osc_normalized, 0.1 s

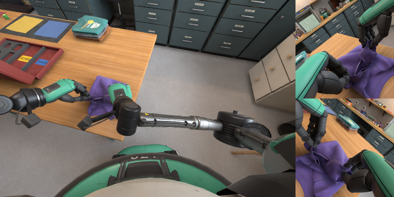R 357 107 54, 22 19 -96, 94 22 26, 0, tips 17 55 118, 21 64 127, 4 50 123, -13 50 122, -28 52 109. L 369 232 62, 12 -28 -95, -77 57 -27, 0, tips 17 -50 121, 20 -57 126, 4 -49 124, -12 -47 122, -28 -49 109. Base. Head -4 54. Camera 132 -5 478, 46 -4 -88, -7 -100 1

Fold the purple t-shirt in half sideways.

[-0.012, 0.003, -0.024, 0.001, -0.007, -0.001, 0.99, 0.000, 0.000, 0.000, 0.000, 0.000, 0.000, 0.000, 0.000, 0.000, 0.000, 0.000, 0.000, 0.000, 0.000, 0.000, -0.012, 0.004, -0.025, -0.001, -0.006, 0.001, 1.00, 0.000, 0.000, 0.000, 0.000, 0.000, 0.000, 0.000, 0.000, 0.000, 0.000, 0.000, 0.000, 0.000, 0.000, 0.000, 0.000, 0.000, 0.000, 0.000, 0.000]
